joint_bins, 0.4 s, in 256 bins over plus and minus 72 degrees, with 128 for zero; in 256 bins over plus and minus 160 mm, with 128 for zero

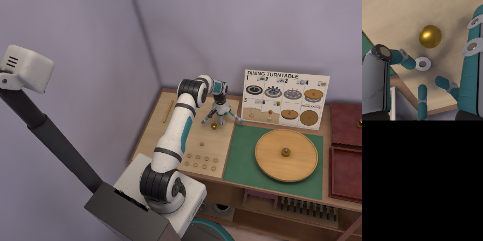R joints -10 71 67 0 42 -16, 696 118 43, 0 0 -100, 90 44 0, 46, tips 0 -31 133, 109 -35 133, 18 25 133, -18 25 133, -111 -36 131. Torso joints 805. Base. Camera -185 -410 1352, 45 44 -78, 52 -84 -17

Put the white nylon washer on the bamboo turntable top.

128 136 122 128 126 128 74 128 128 128 128 128 128 128 128 128 128 128 128 128 128 128 128 128 128 128
